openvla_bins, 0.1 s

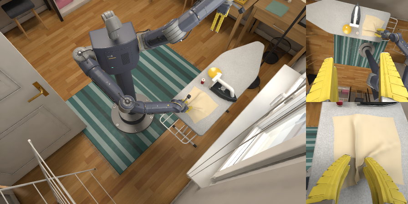R 280 31 1640, 51 1 86, 59 72 -36, 37. L 383 -460 1193, 1 43 90, -49 79 -37, 110. Camera 2391, -1 -43 -90

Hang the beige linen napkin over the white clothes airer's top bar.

128 128 128 128 128 128 63 128 128 128 128 128 128 255
